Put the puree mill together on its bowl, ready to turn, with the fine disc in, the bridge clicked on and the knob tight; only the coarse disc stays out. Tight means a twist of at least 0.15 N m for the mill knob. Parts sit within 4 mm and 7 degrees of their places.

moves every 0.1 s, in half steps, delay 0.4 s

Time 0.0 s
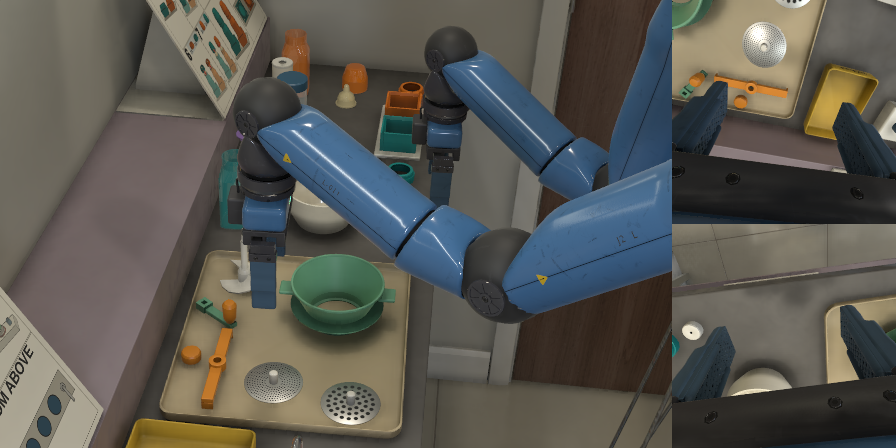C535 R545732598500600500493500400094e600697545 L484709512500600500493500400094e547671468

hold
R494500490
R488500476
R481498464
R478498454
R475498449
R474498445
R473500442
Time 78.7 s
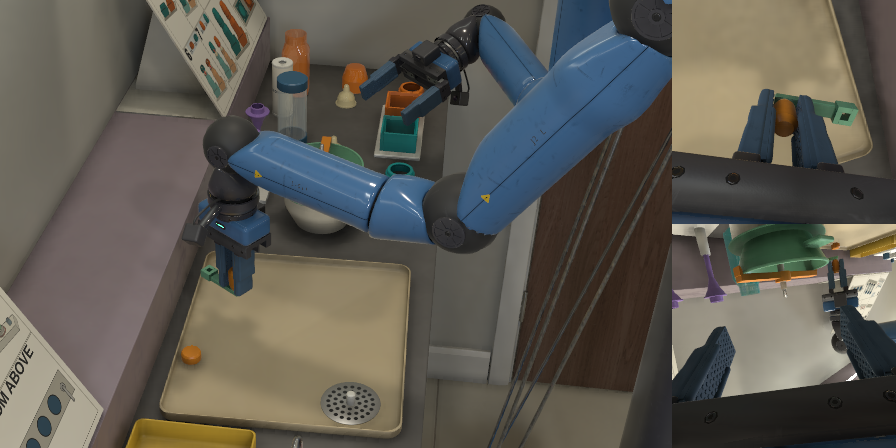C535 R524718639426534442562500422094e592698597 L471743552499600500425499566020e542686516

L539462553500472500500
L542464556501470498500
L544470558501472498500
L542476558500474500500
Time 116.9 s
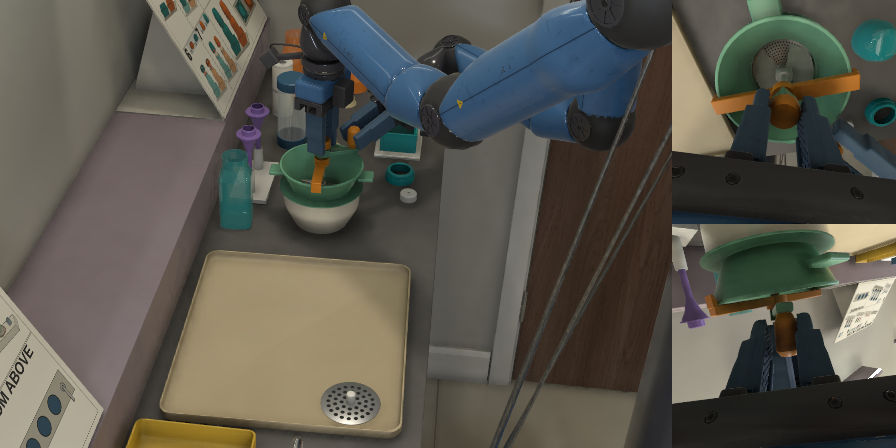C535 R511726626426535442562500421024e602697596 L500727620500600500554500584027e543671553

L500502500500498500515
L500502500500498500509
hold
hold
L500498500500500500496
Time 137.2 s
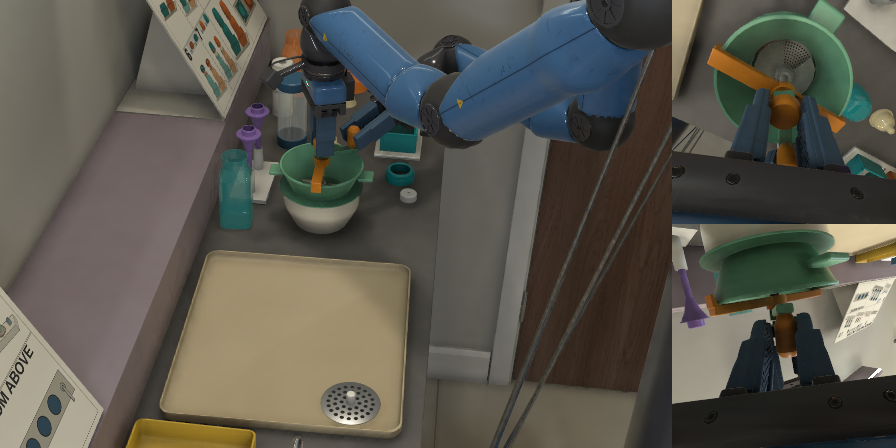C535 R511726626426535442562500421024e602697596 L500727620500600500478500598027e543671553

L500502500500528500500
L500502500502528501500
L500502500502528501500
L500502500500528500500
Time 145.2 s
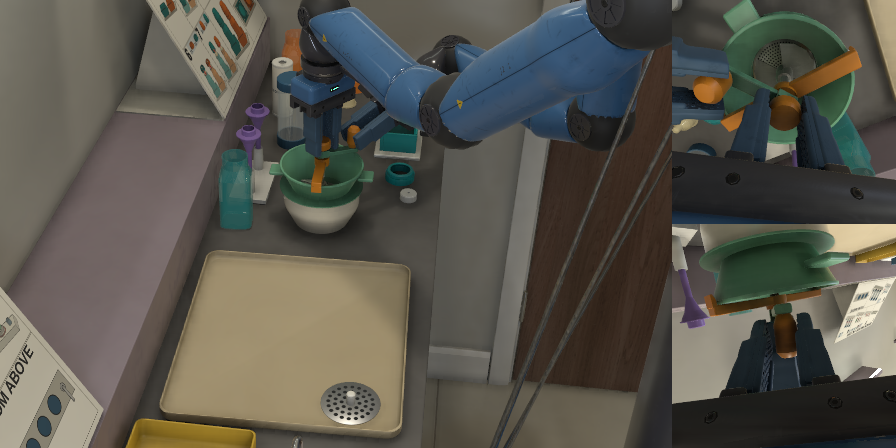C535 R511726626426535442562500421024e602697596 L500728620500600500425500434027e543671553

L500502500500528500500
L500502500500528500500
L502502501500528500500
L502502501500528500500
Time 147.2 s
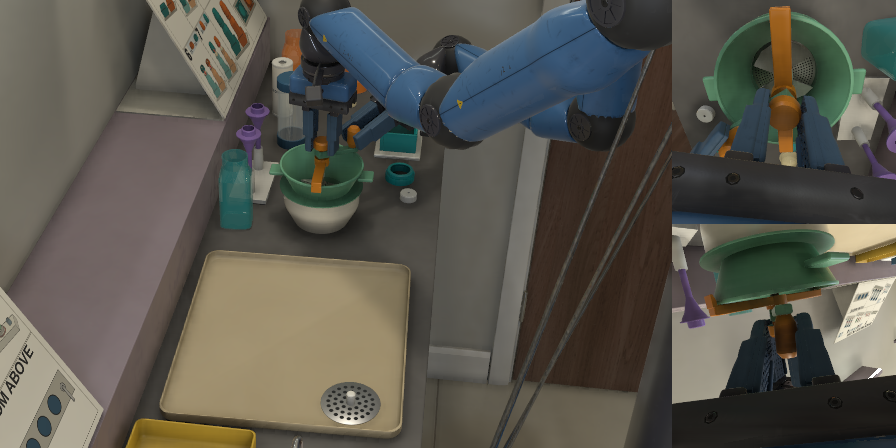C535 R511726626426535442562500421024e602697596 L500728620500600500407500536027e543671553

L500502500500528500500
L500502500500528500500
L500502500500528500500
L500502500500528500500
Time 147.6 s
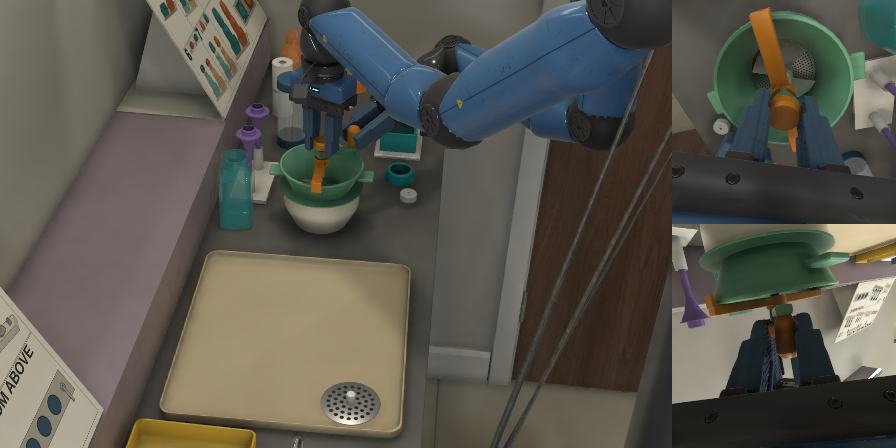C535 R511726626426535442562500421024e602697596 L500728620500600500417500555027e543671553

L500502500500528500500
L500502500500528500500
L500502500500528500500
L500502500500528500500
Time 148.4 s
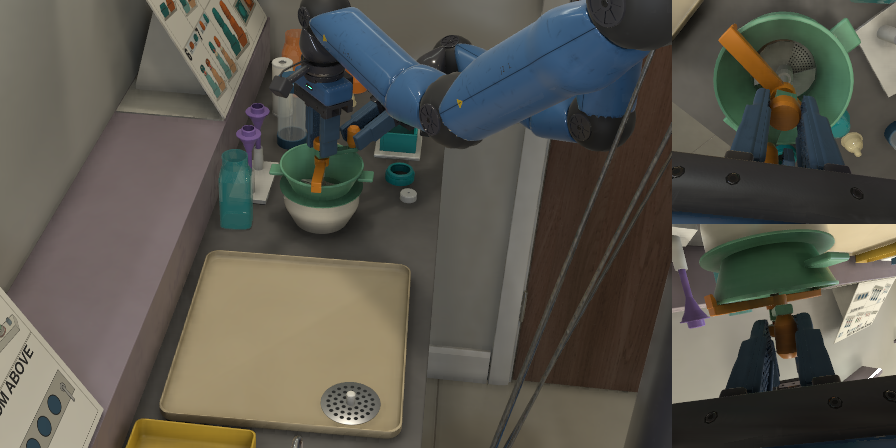C535 R511726626426535442562500421024e602697596 L500728620500600500448500585027e543671553

L500502500500528500500
L500502500502528501500
L500502500502530501500
L500502500500528500500
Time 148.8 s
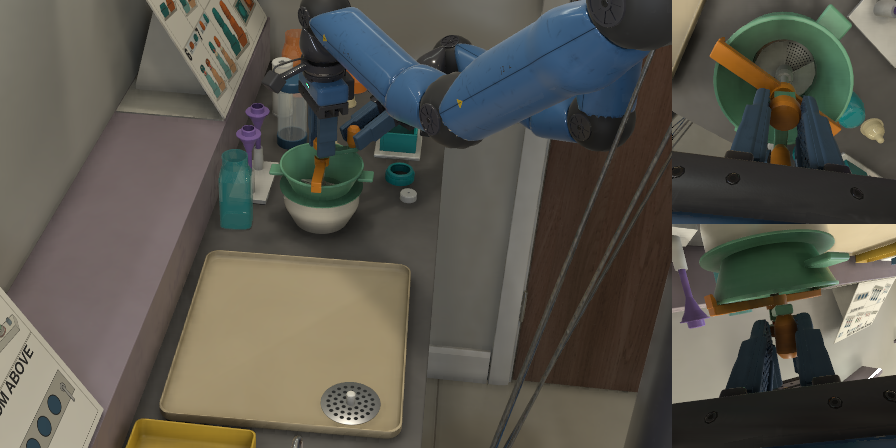C535 R511726626426535442562500421024e602697596 L500728620500600500468500595027e543671553

L500502500500528500500
L500502500500528500500
L500502500501528498500
L500502500501528498500
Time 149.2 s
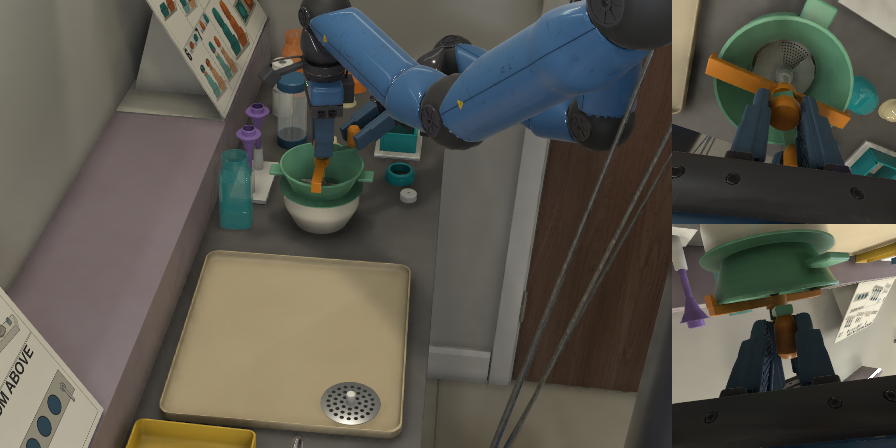C535 R511726626426535442562500421024e602697596 L500728620500600500489500599027e543672553

L500502500500528500500
L502502501502528501500
L500502500502528501500
L500502500500528500500
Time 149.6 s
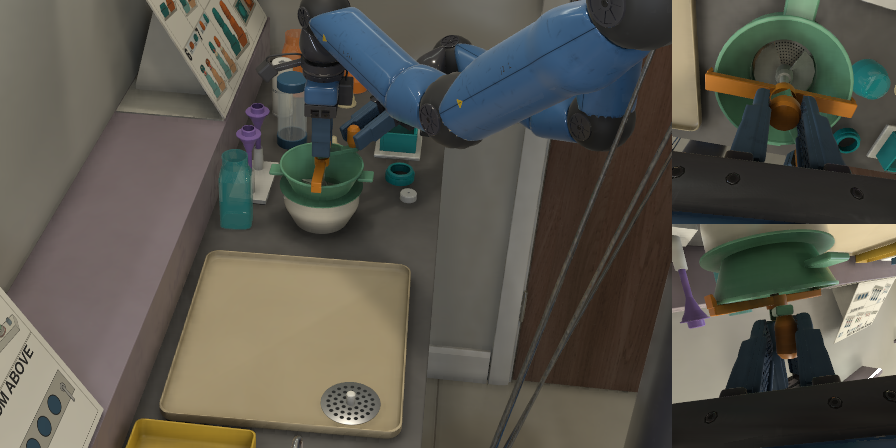C535 R511726626426535442562500421024e602697596 L500728620501600500511500599027e543671553

L500502500500528500500
L500502500500528500500
L500502500501528498500
L500502500501528498500
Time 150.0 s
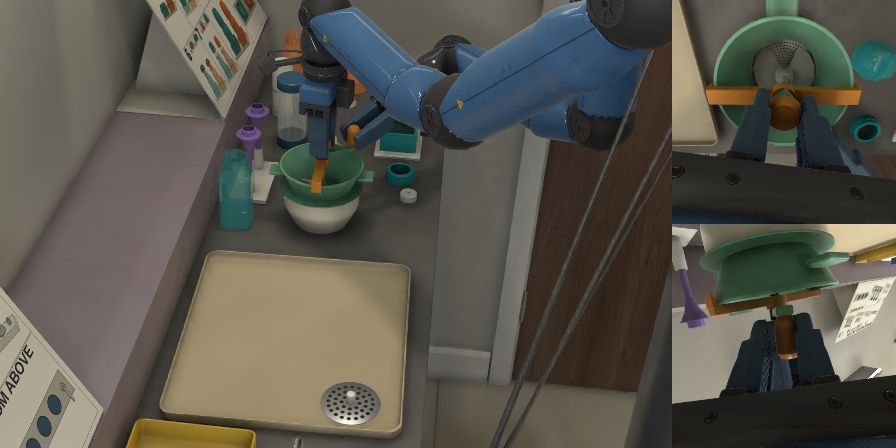C535 R511726626426535442562500421024e602697596 L500728620500600500532500595027e543672553

L500502500500528500500
L502502501502528501500
L500502500502522501500
hold
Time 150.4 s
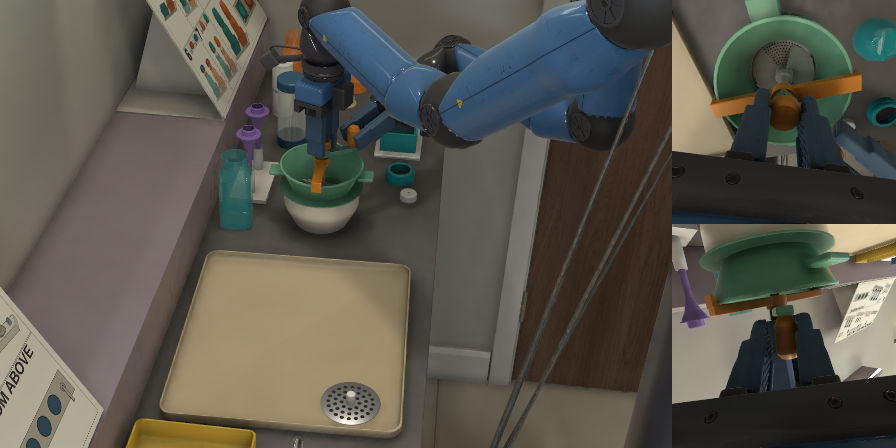C535 R511726626426535442562500421024e602697596 L500728620501600500552500586027e543671553

L500502500501502498500
hold
L500502500500500500500
hold
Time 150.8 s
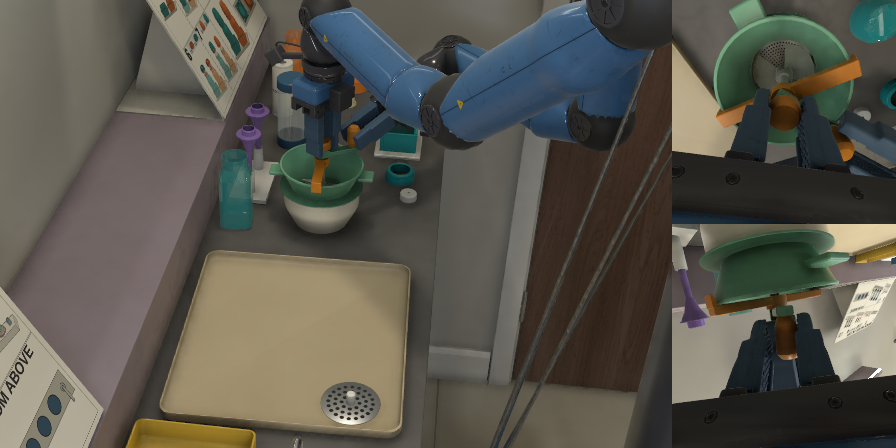C535 R511726626426535442562500421024e602697596 L500728620500600500566500575027e543672553

hold
L500502500500500500515
L499500502500500500510
hold
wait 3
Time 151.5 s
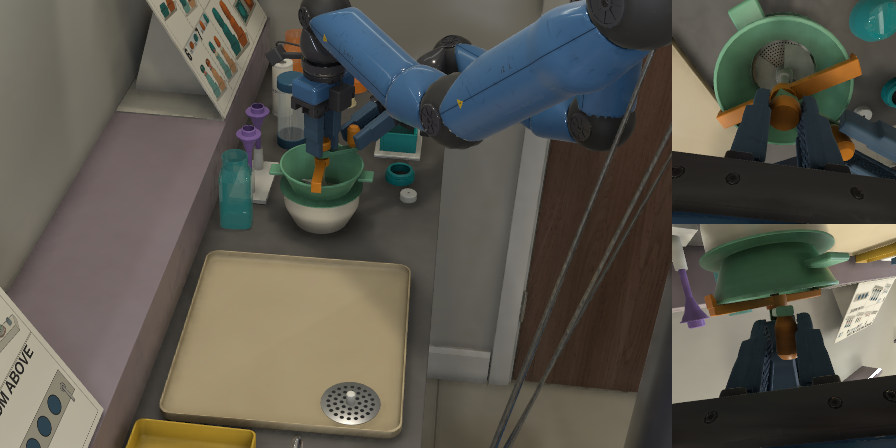C535 R511726626426535442562500421024e602697596 L500728620500600500567500574027e543671553

hold
hold
L501498498500476500500
L501498498500436500500
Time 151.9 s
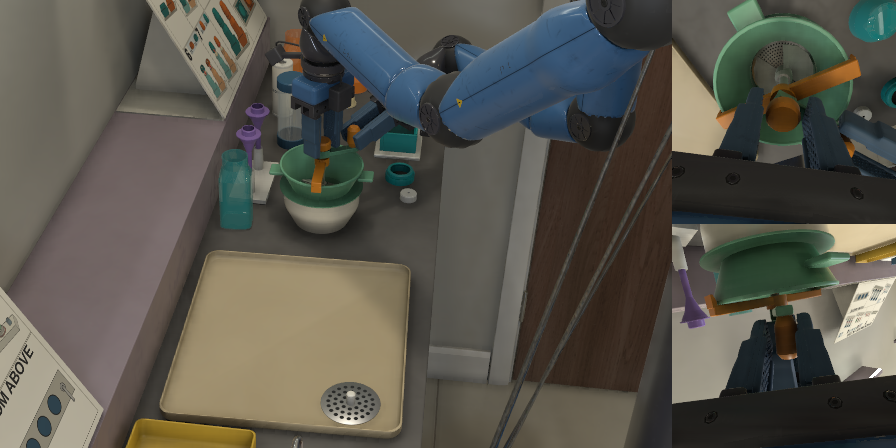C535 R511726626426535442562500421024e602697596 L500728620500600500567500574037e543671553

L500500500500408500500
L500500500500400500500
L500498500500400500500
L501500498500398500500
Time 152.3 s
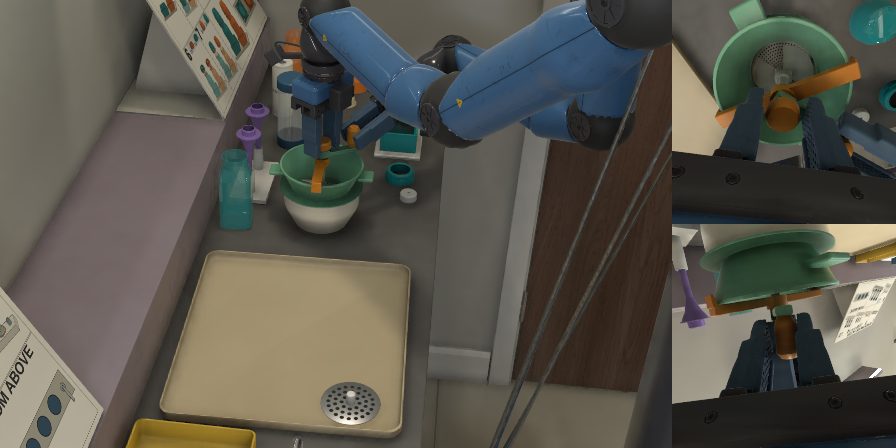C535 R511726626426535442562500421024e602697596 L500728620500600500561500579037e543671553

L501500498500398500500
L500500500500400500500
L500500500500400500500
L500498500500400500500
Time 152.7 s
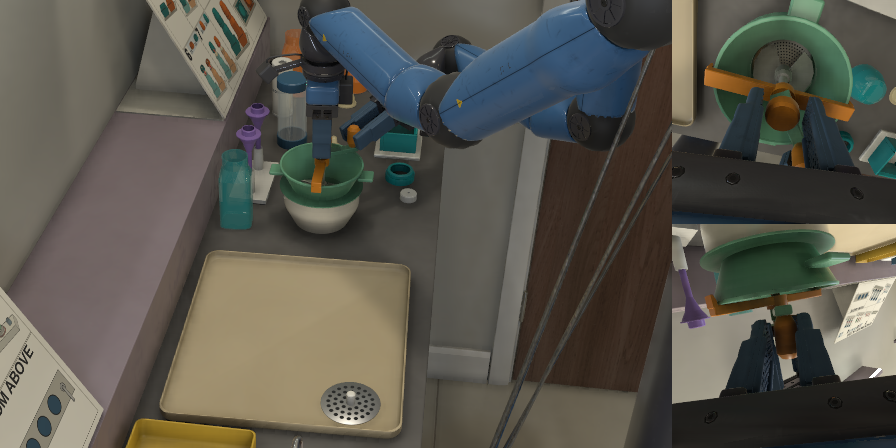C535 R511726626426535442562500421024e602697596 L500728620500600500492500600037e543671553

L500498500500400500500
L500500500500398500500
L502500501500398500500
L502500501500400500500
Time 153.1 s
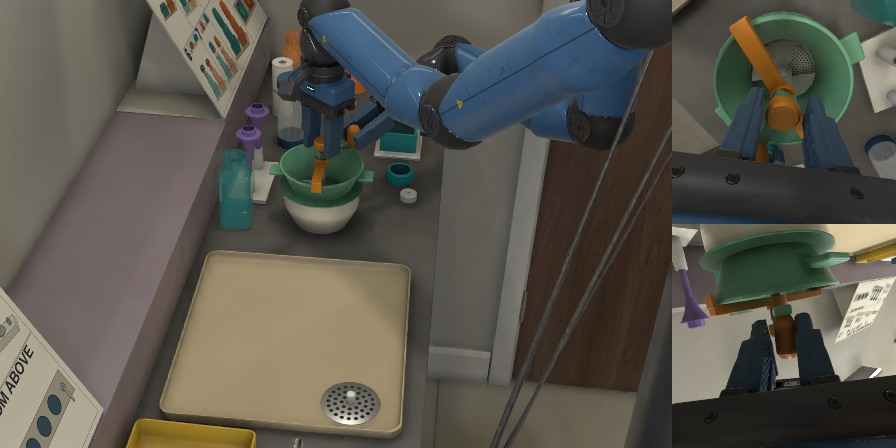C535 R511726626426535442562500421024e602697596 L500728620500600500424500565037e543672553

L500500500500400500500
L500500500500400500500
L500498500500400500500
L500498500501400498500
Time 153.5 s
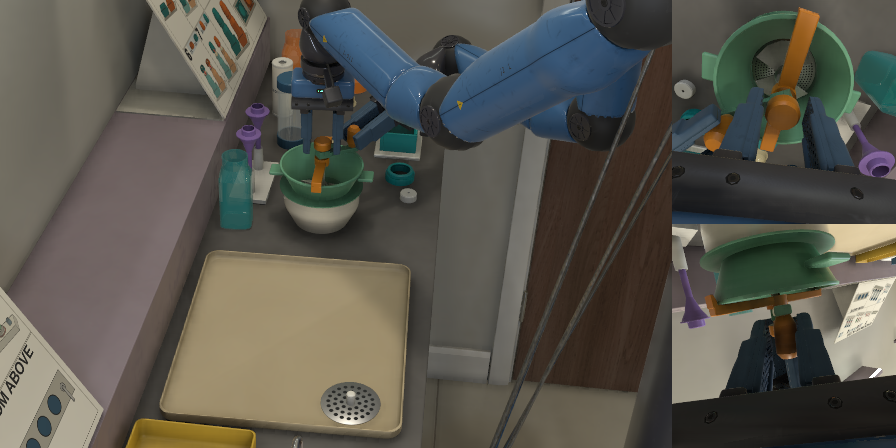C535 R511726626426535442562500421024e602697596 L500728620500600500400500493037e543672552

L500500500501422498500
L500500500500464500500
hold
L501500498500500500500
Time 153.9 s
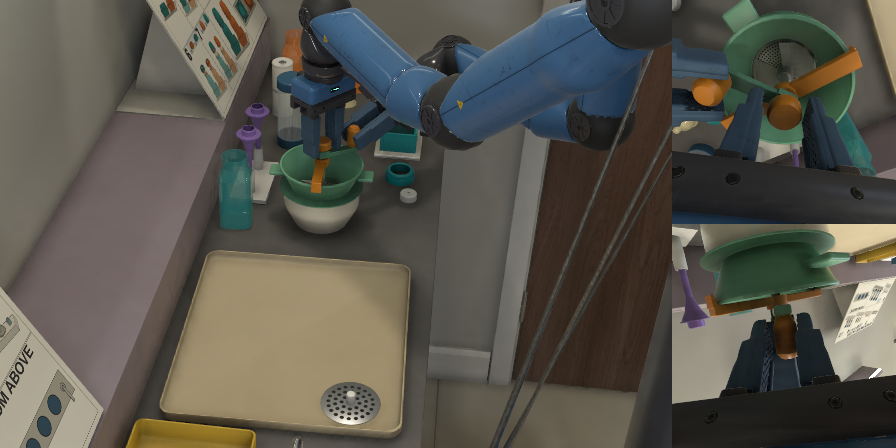C535 R511726626426535442562500421024e602697596 L500728620500600500433500425037e543672553

L501500498
hold
L500498500500500500494
hold
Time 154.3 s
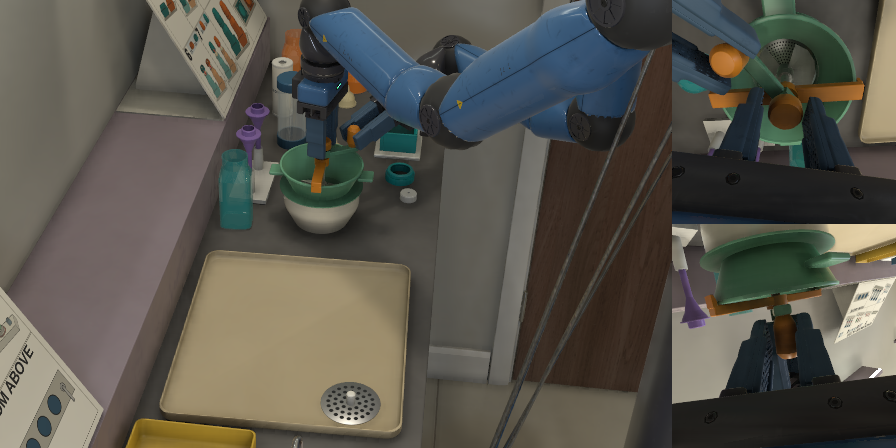C535 R511726626426535442562500421024e602697596 L500728620500600500464500407037e543672553

hold
hold
L502500501500500500494
hold
L500500500500500500494
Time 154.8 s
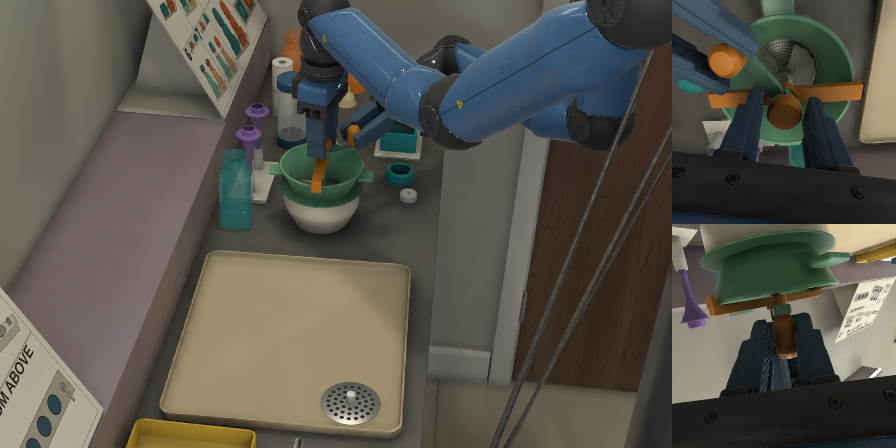C535 R511726626426535442562500421024e602697596 L500728620500600500464500407037e543672552

hold
L500500500500500500494
hold
hold
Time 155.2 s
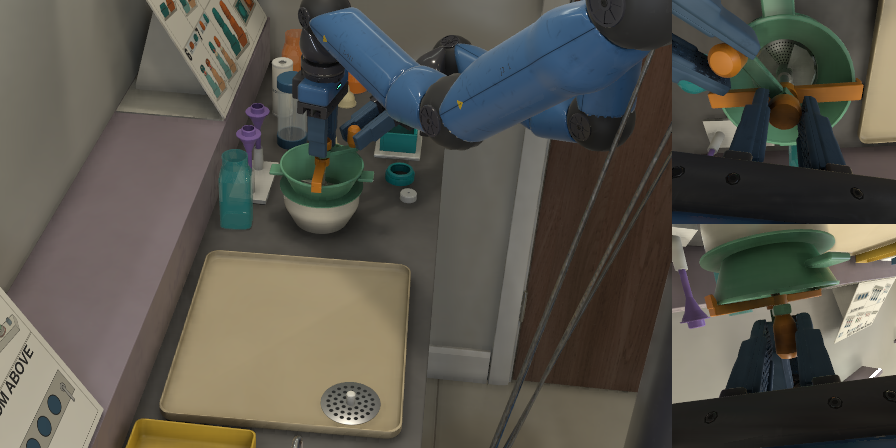C535 R511726626426535442562500421024e602697596 L500728620500600500464500407028e543672553

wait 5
L500500500500508500500
L500500500500524500500
L500502500500534500500
L500502500500536500500
L501502498500536500500
L501502498500536500500
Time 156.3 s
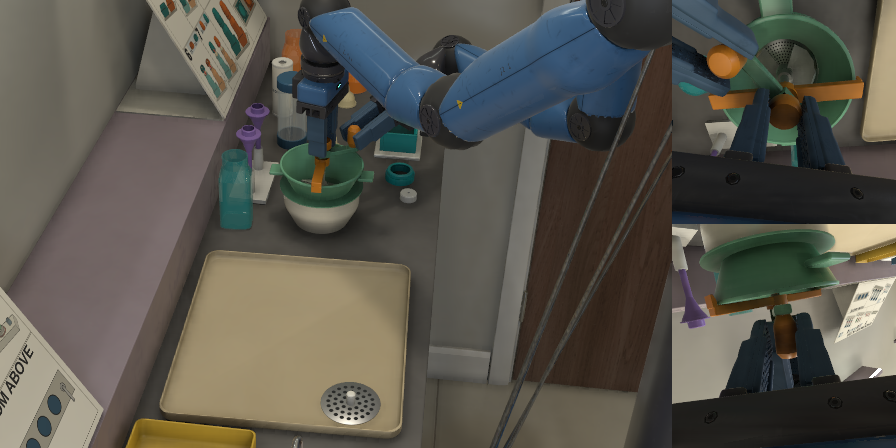C535 R511726626426535442562500421024e602697596 L500728620500600500459500409027e543672553

L501502498500536500500
L500502500500536500500
L500502500500536500500
L501502498500536500500
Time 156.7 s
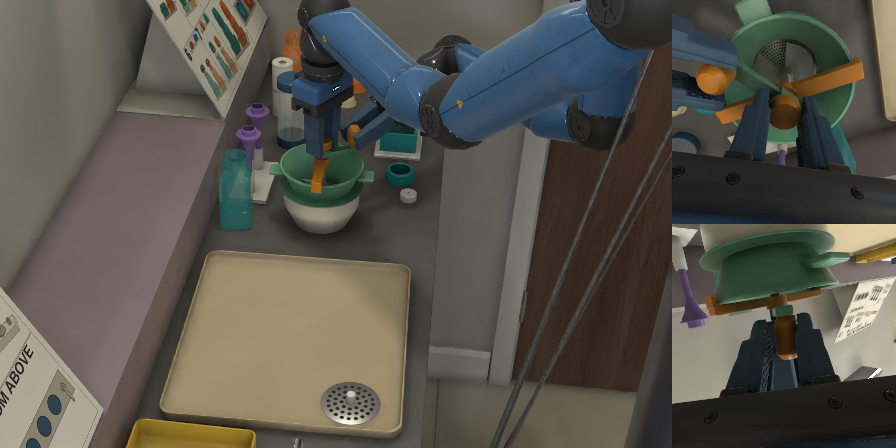C535 R511726626426535442562500421024e602697596 L500728620500600500435501424027e543671553

L501502498500536500500
L500502500500536500500
L500502500500536500500
L500502500500536500500
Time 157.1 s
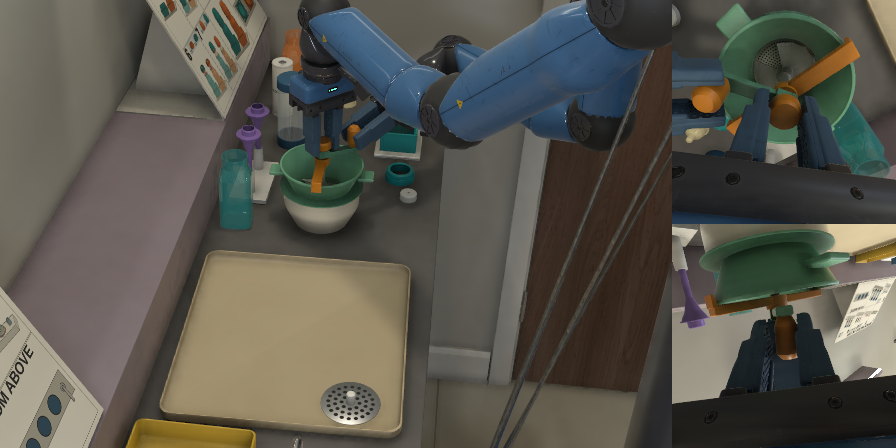C535 R511726626426535442562500421024e602697596 L500728620500600500417500444027e543671553

L500500500500536500500
L501502498500536500500
L500502500500536500500
L500502500500536500500
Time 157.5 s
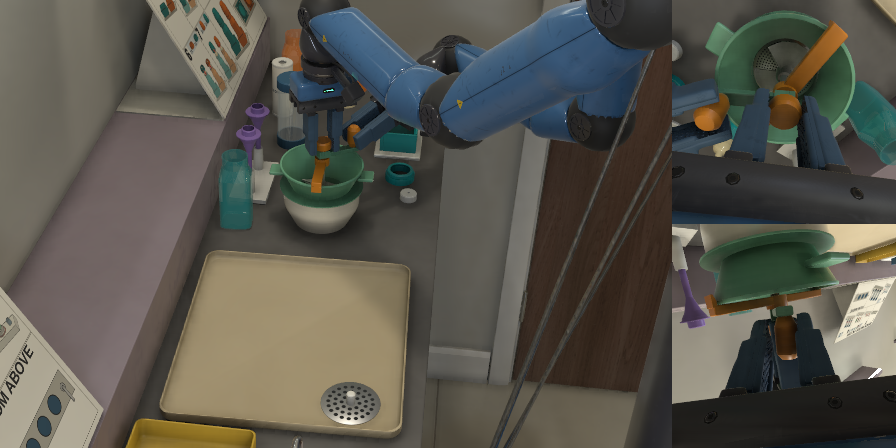C535 R511726626426535442562500421024e602697596 L500728620500600500405500470027e543671553

L500500500500536500500
L501502498500536500500
L498502499500536500500
L498502499500536500500
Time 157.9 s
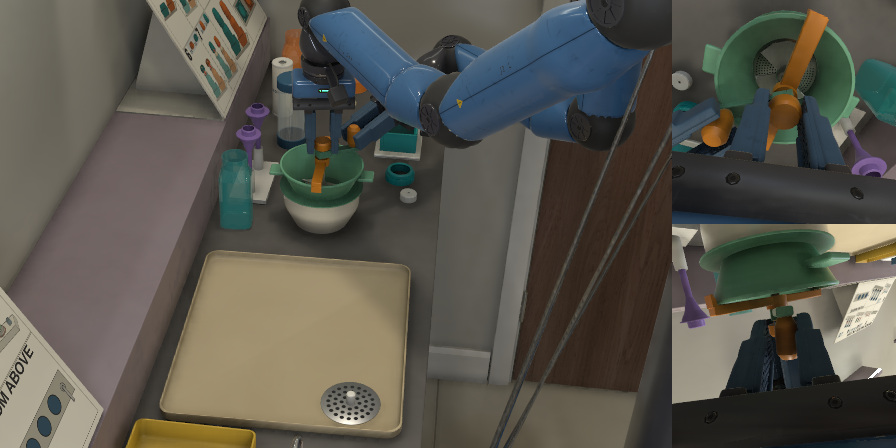C535 R511726626426535442562500421024e602697596 L500728620500600500400500497027e543671553

L500502500502536501500
L501502498502534501500
L500500500500534500500
L500502500500536500500
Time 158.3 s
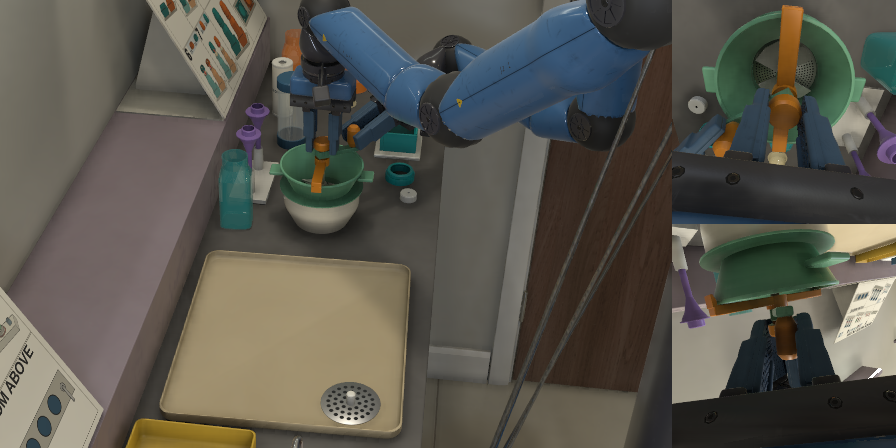C535 R511726626426535442562500421024e602697596 L500728620501600500403501525027e543671553

L500502500500536500500
L500500500500536500500
L498500499500536500500
L498502499502536501500
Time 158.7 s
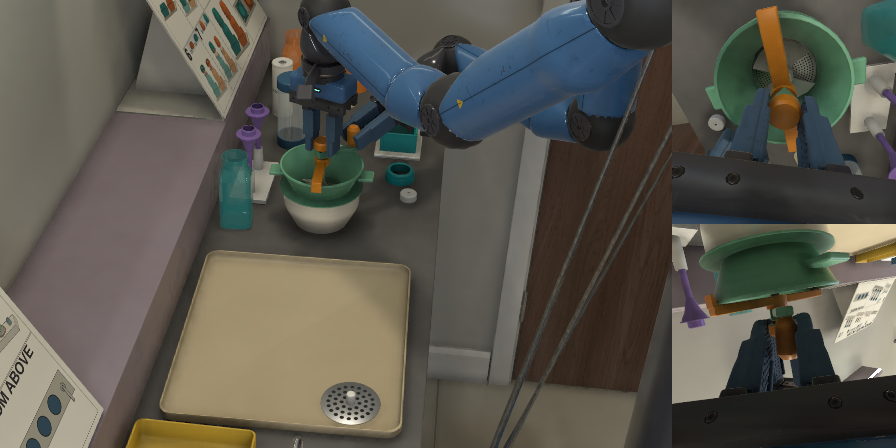C535 R511726626426535442562500421024e602697596 L500728620500600500414500550027e543671553

L500502500502536501500
L500502500500536500500
L500500500500536500500
L500502500500536500500
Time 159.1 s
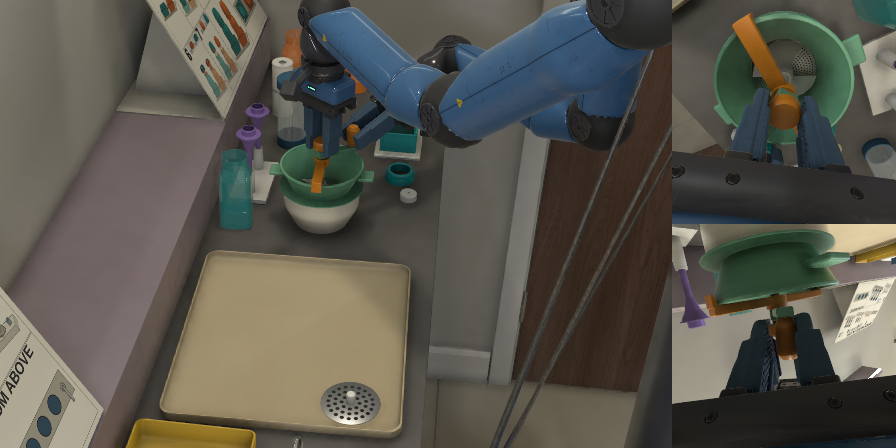C535 R511726626426535442562500421024e602697596 L500728620501600500431501572027e543671553

L500502500500536500500
L500502500502536501500
L500500500502536501500
L499500502500534500500
